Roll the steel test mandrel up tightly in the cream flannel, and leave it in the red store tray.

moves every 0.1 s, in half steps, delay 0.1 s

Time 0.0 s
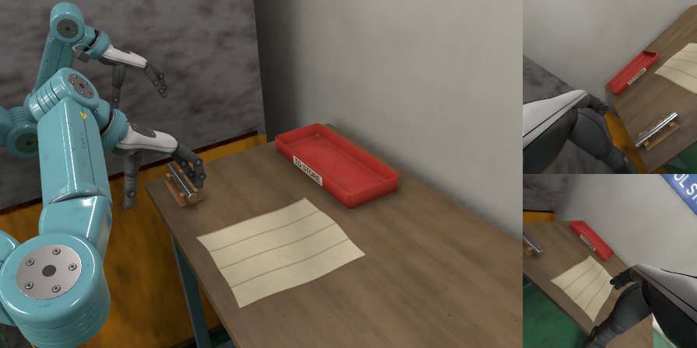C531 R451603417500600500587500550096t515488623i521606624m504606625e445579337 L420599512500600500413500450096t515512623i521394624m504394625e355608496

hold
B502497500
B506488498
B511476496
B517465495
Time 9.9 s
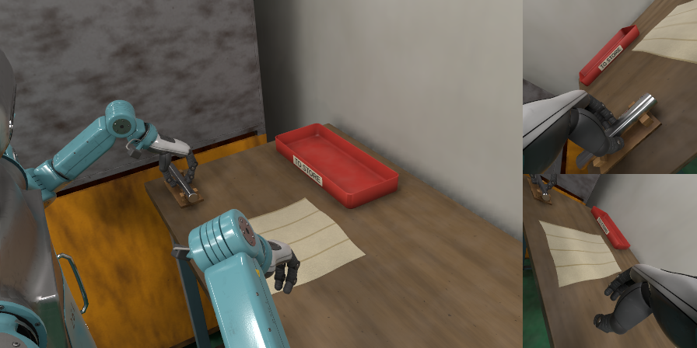C531 R494641391500600500556500583039t515520624i521573625m504574625e496626308 L435654508499600500411500455023t515473625i521436626m504436626e353640481

Lt501487496i499511496m500505498
Lt502478493i499517494m500509497
Lt502476491i499519493m500510496
Lt502475491
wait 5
L500484500
L502468499
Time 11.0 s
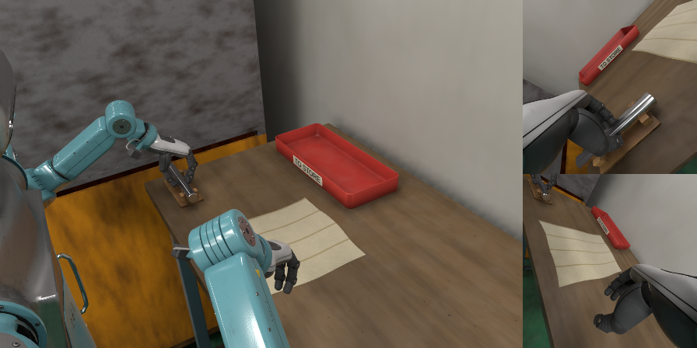C531 R494641391500600500556500583039t515520624i521573625m504574625e496626308 L435654508499600500411499455019t515471624i521437625m504437625e353640481

L512458489
L523460472
L543474448
L558488432
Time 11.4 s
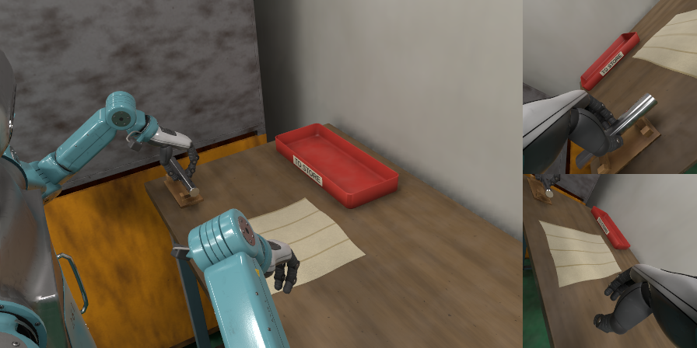C531 R494641391500600500556500583039t515520624i521573625m504574625e496626308 L439647504499600500411499454019t515471624i521437625m504437625e356637484

L566496420499502498500e566516501
L565498417e576522492
L565498415e583522490
L565498417e588518487
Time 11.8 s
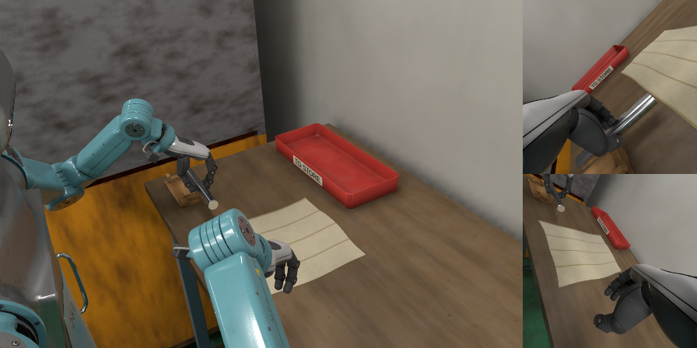C531 R494641391500600500556500583039t515520624i521573625m504574625e496625308 L452647487500600500411500455019t515471624i521437625m504437625e369639485

L567496418500502500500e590518479
L569496418
L568498420
L568502420
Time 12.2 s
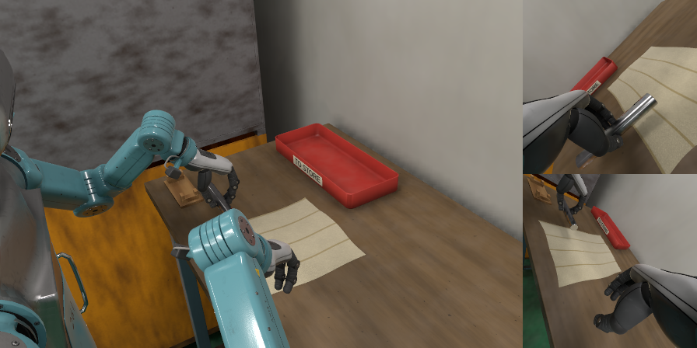C531 R494641391500600500556500583039t515520624i521573625m504574625e496625308 L467648470499600500410500456019t515471624i521437625m504437625e388643480

L568500420
L564498421501502498500
L555508429
L545520441
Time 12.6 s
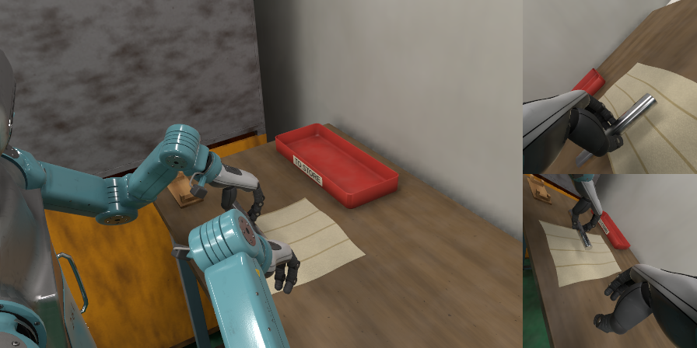C531 R494641391500600500556500583039t515520624i521573625m504574625e496625308 L481648454500600501410500456019t515471624i521437625m504437625e406644472

L535532454
L525534466
L512522481
hold
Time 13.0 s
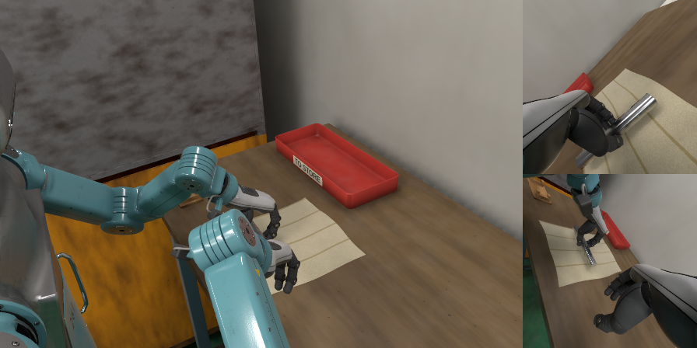C531 R494641391500600500556500583039t515520624i521573625m504574625e496625308 L488656445500600501410500456019t515471624i521437625m504437625e411646465

hold
hold
hold
L499502498498498499500
L497508497
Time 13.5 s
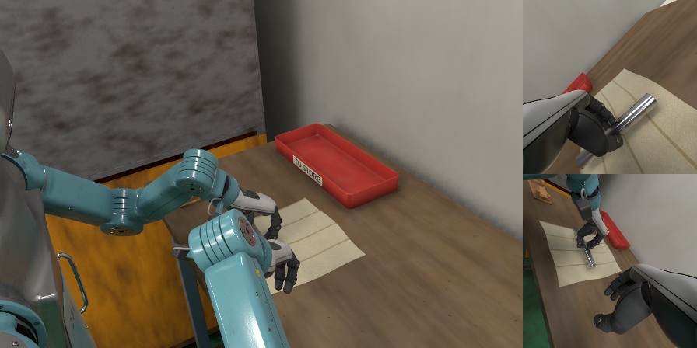C531 R494641391500600500556500583039t515520624i521573625m504574625e496625308 L488656445500600501410500456019t515471624i521437625m504437625e411646464

L499510498500498500500
L502508499
L502506499500498500500
L501504498
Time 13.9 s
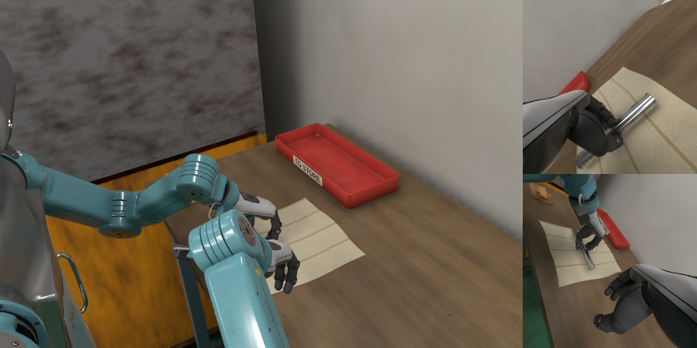C531 R494641391500600500556500583039t515520624i521573625m504574625e496625308 L488658444500600500411500455019t515471624i521437625m504437625e410647463

L500502500
hold
hold
L500496500
hold
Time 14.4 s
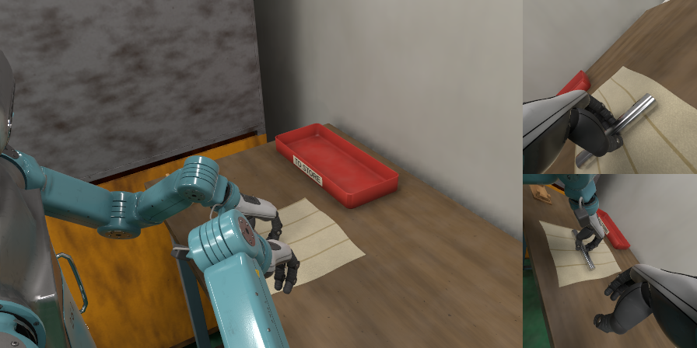C531 R494641391500600500556500583039t515520624i521573625m504574625e496625308 L488659444500600500411500455019t515471624i521437625m504437625e410647463

hold
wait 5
L500500500t502483495i500513496m500507498
Lt500495499i500504499m500502499
Lt500501500i500499500m500499500
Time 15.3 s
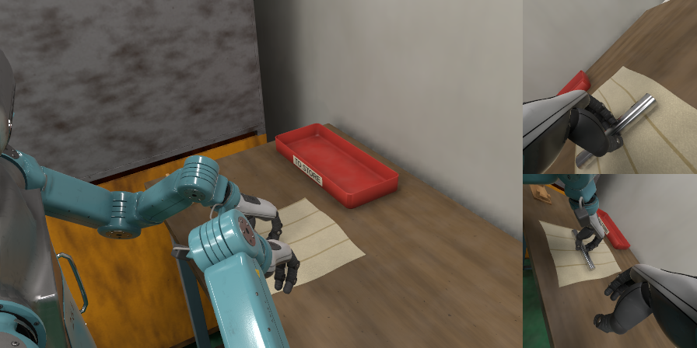C531 R494641391500600500556500583039t515520624i521573625m504574625e496625308 L488659444500600500411500455020t515472624i521437626m504437625e410647463

Lt500501500i500498500m500498500
Lt500501500i500498500m500498500
Lt500501500i500498500m500497500
Lt500505500i500493500m500494500
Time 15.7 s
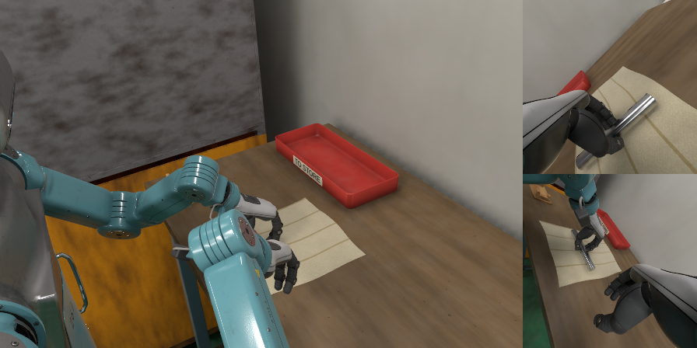C531 R494641391500600500556500583039t515520624i521573625m504574625e496625308 L488659444500600500411500455025t515474624i521435626m504435625e410647463

Lt500507500i500492500m500492500
Lt500505500
hold
hold
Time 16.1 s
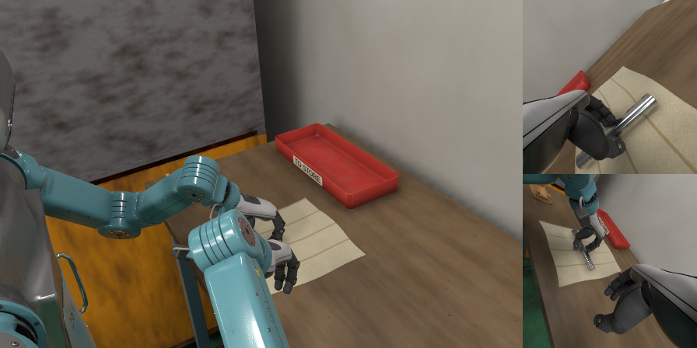C531 R494641391500600500556500583039t515520624i521573625m504574625e496625308 L488659444500600500411500455038t514480624i521427626m504427625e410647463

Lt501500500
L500496500
L499482498
R499500502 L496468499500502500500
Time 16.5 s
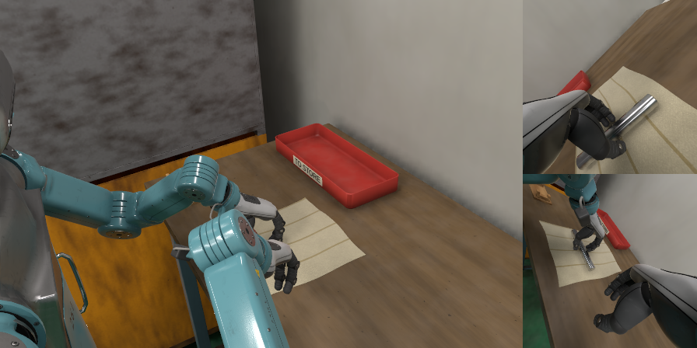C531 R494641391500600500556500583039t515520624i521573625m504574625e496625308 L488658444500600500411500455039t515480624i521427626m504426625e410647463

R495506511 L488464505500506500500
R491512524 L473470513500512500500
R481520540 L454484522500522500500
R474528553 L437494529500530500500
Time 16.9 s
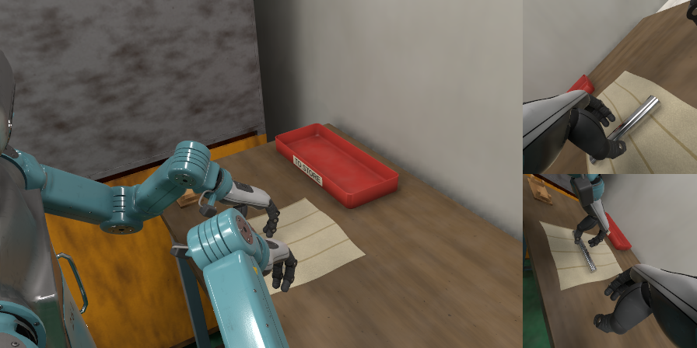C531 R493642395500600500556500583039t515520624i521573625m504574625e496626310 L484652446500600500408500461039t515480624i521427626m504426625e411646465

R468530564 L428500530500536500500
R467530567 L426502530501536502500
R468532565500498500500 L431508527501536502500
R468536557 L441514524499534502500
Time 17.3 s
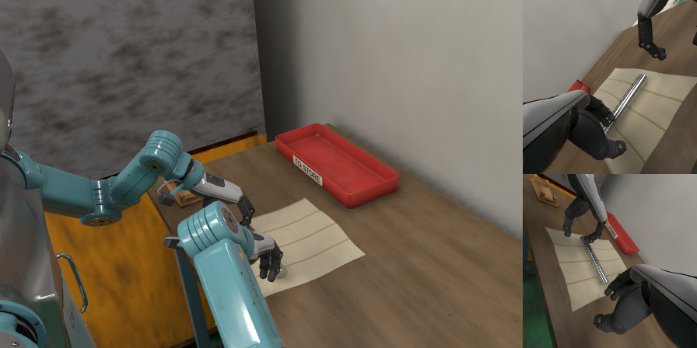C531 R486649408500600500556500583039t515520624i521573625m504574625e494630323 L469652452500600501401500485039t515480624i521427626m504426625e395646475

R471538548500500500500 L454524520500532500500
R478538537 L469528514500526500500
R487524521 L484518506500516500500
hold
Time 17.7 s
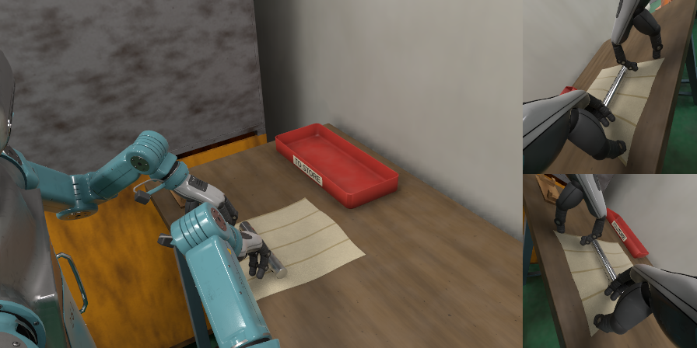C531 R481656417500600499556501583039t515520624i521573625m504574625e490634332 L460656456501600501400500506039t515480624i521427626m504426625e379644480

hold
hold
hold
R501504498 L501506502498500501500
R504512495502500501500 L505514506
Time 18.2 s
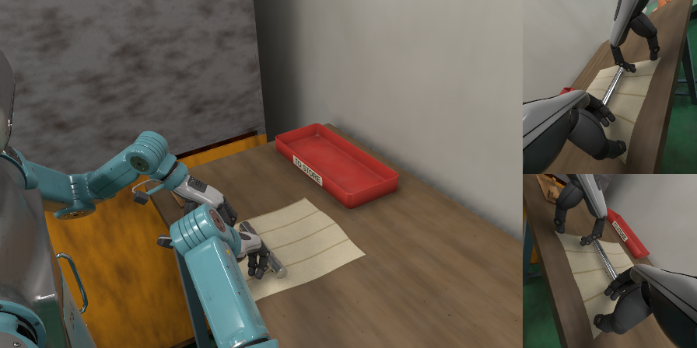C531 R480657417500600500556500583039t515520624i521573625m504574625e490635333 L460656456501600501400500507039t515480624i521427626m504426625e378644480

R504516495 L505518506499500502500
R501516496 L501518502
R500514500 L500516500
R500512500 L500514500
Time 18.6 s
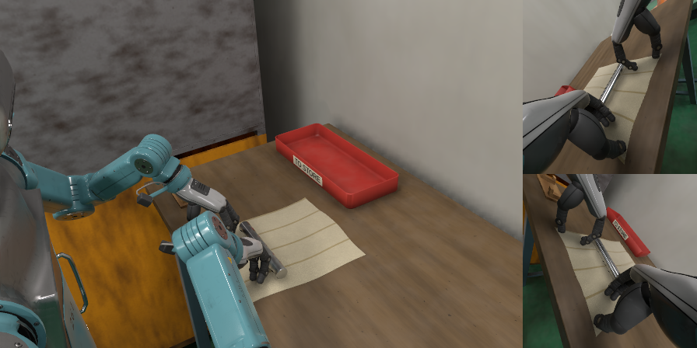C531 R481660416500600501556500583039t515520624i521573625m504574625e489636331 L461660456500600500400499507039t515480624i521427626m504426625e377645480

R500510500 L500514500
Li500499500m501500500
hold
hold
Rt500502500i500497500m500497500 Lt500497500i500503500m500503500
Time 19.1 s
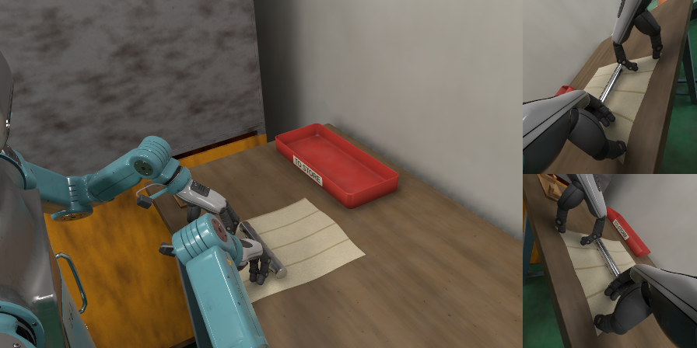C531 R481660417500600501556499583039t515520624i521573625m504574625e489636330 L461660456500600500400500507039t515481624i521427625m504426625e377645480

R501510502t500504500i500495500m500495500 L502512501t500495500i500504500m500504500
R503510503i500495500 L504510501i500504500m500504500
R505510506i500495500m500495500 L506508500t500495500i500505500m500505500
R505510506t500504500i500494500m500495500 L506508500t500495500i500505500m500505500
R505508506i500494500m500495500 L506510500t500495500i500505500m500505500
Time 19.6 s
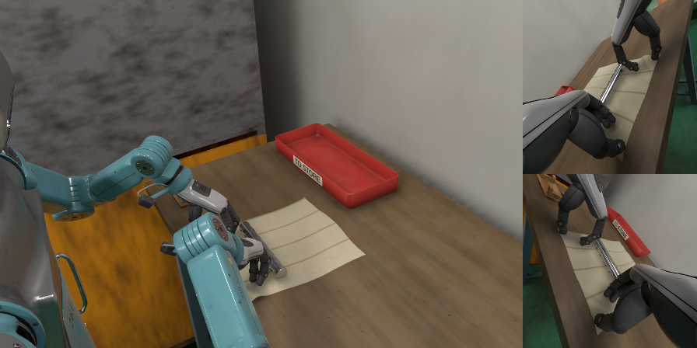C531 R481660417500600501556499583032t515522624i521569626m504569625e489636331 L462660456500600500400500507032t515477624i521430625m504431625e378645480

R505508506t500504500i500494500m500495500 L506510500t500495500i500505500m500505500
R505510506t500504500i500494500m500495500 L506508500t501495500i500505500m500505500
R505510506t500504500i500494500m500495500 L506508500t501494500i500505500m500505500
R505510504t500505500i500493499m500495500 L506508500t501494500i500505500m500505500
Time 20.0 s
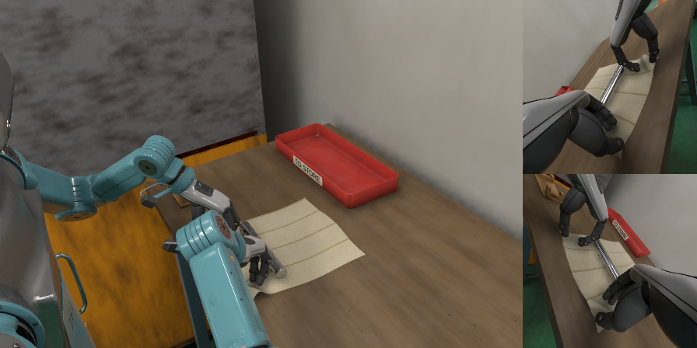C531 R482660419500600501556499583023t515525624i521563626m504562625e489636332 L463660456500600500400500507023t515474625i521436625m504437625e379645479

R503508503t500505500i500493499m500495500 L506510500t500494500i500505500m500505500
R503508503t500505500i500494500m500495500 L506510500t500493500i500506500m500505500
R505508506t501505500i500495500m500495500 L506510500t500493499i500506500m500505500
R505510506t501506500i500495500m500495500 L506510502t501491499i500506500m500505500
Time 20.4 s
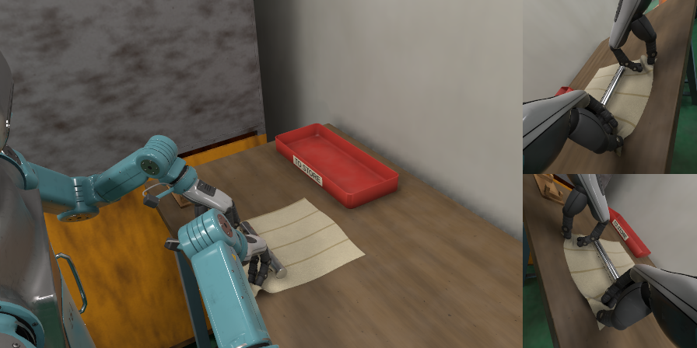C531 R482660419500600501556500583012t514528624i521555625m504556625e489636332 L464660456500600500400500507013t515471625i521441626m504444625e380645479

R505510506t501506500i500494499m500495500 L506508502t501491499i500507499m500505500
R503508503t500506500i500495499m500495500 Li500506499m500505500
Rt500506500i500496499m500494500 L502510501t500495500i500506499m500505500
R502508501t500507500 L500508500499500502500t500495500i500506499
